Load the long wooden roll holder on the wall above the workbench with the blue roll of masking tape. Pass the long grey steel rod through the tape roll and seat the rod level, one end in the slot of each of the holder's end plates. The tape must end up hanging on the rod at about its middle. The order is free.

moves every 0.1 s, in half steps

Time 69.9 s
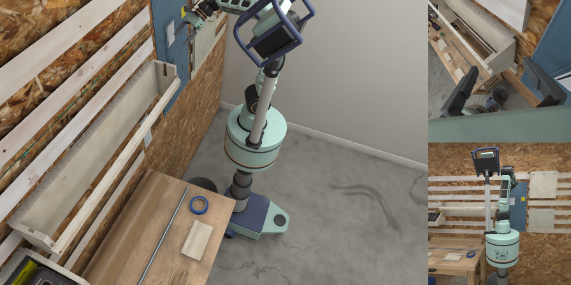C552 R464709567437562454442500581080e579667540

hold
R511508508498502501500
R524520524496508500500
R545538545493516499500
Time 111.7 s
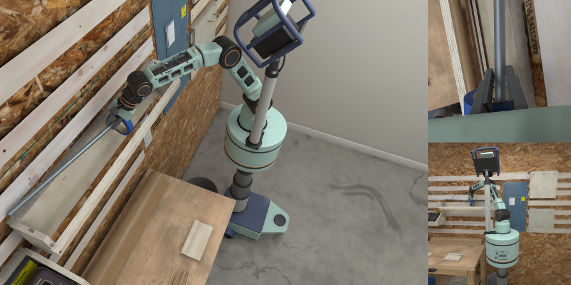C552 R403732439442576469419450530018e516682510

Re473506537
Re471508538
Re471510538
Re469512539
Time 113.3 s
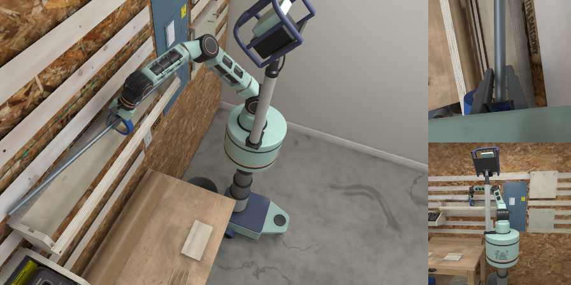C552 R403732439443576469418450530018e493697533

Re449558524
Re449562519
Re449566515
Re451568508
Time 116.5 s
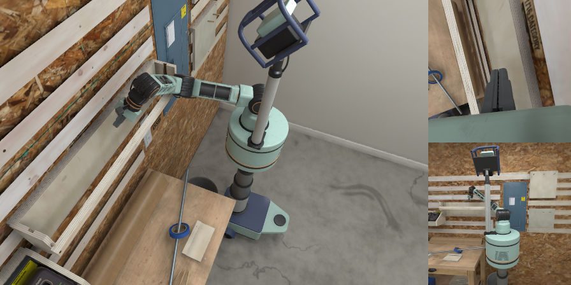C552 R407731439438573470422449536000e467746527

R516532426e587272545
R520534425521464497500e535380514
R521538422e587272539
R524540418522462496500e537382514
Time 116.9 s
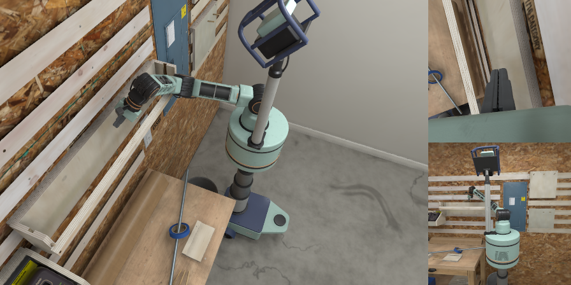C552 R407731439438573470422449536000e467746527

R527544415e589270534
R528548414524460495500e536378507
R531552410526460494500e590268531
R533556410526458494500e536380505
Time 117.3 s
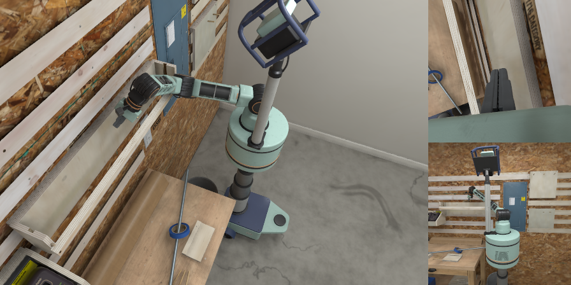C552 R407731439439573470422449535000e467746526

R536560406527458492500e591266526
R538564405529456491500e538378502
R540568402e592264523
R542570401531456490500e539380497
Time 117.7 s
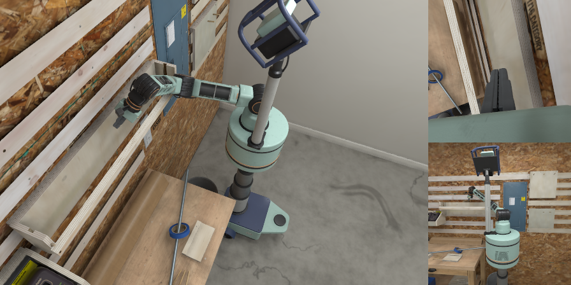C552 R407732438439573470421449535000e467746526

R544576400531454490500e593264519
R546578399533454489500e539380497
R548584398e594262516
R551588397533452487500e539376493
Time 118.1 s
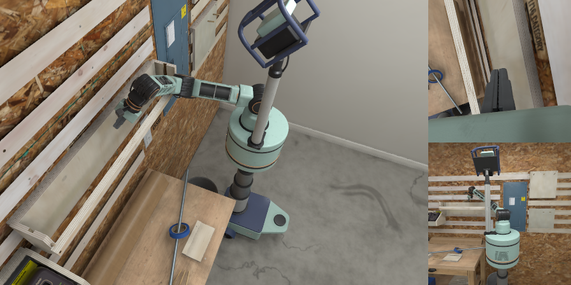C552 R407732438439573469421449534000e467746526

R552594394e596258513
R553596396535452486500e538378491
R556602392e596258508
R557604394536450483500e538378487
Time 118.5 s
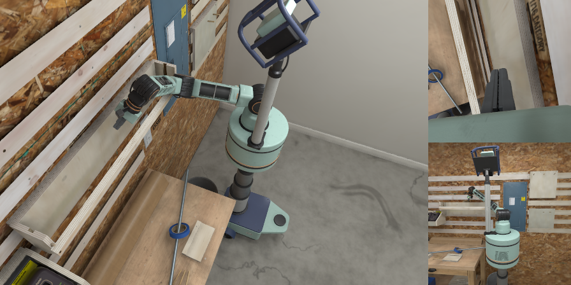C552 R407733437440574469421449534000e467746526

R560610393e597256505
R560612393538450482500e539378489
R564618391e600252502
R564620391539450480500e541378488
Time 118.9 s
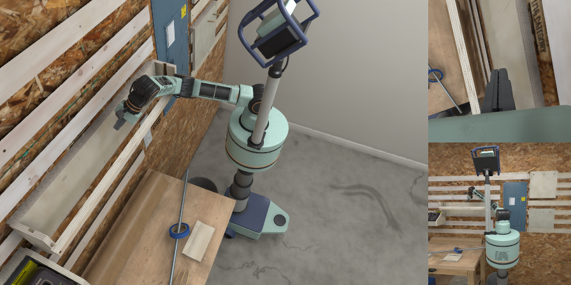C552 R408733437440574469420449533000e467746526

R566626390541448479500e603250498
R568628391e539378484
R570634390543448478500e603248494
R570636390542448476500e539378480
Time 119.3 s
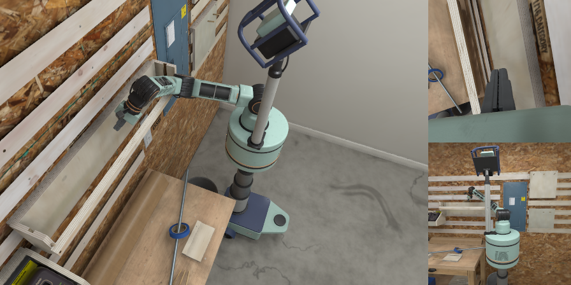C552 R408734436440574469420449532000e467746526

R572640389e606246490
R573642391544448475500e540378481
R575648390e607244488
R575650392545448473500e541376479
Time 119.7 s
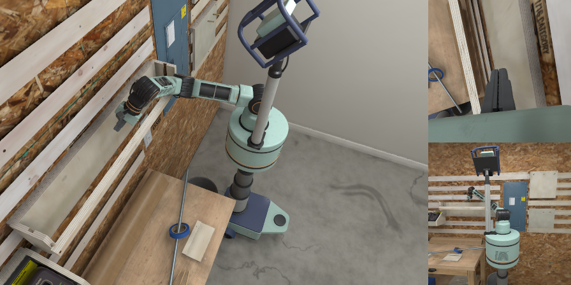C552 R408734436441574469420449532000e467746526

R576654389e611240483
R577656391546448472500e543374478
R579660390e614236480
R580662392546448472500e542374476
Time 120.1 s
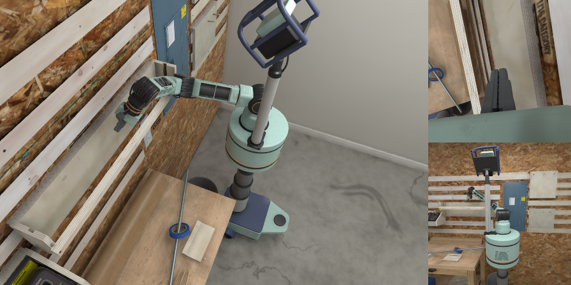C552 R408735435441575469420449531000e467746526

R582666391547448469500e615236477
R583668393547448469500e542374476
R583672393e616234475
R583674393549448468500e543374473
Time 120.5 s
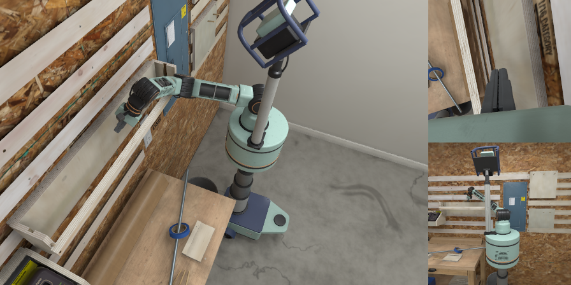C552 R408735435441575469419449531000e467745526

R584678392e619232471
R585678394e543372473
R587682393550448466500e622228468
R588682395e544372471
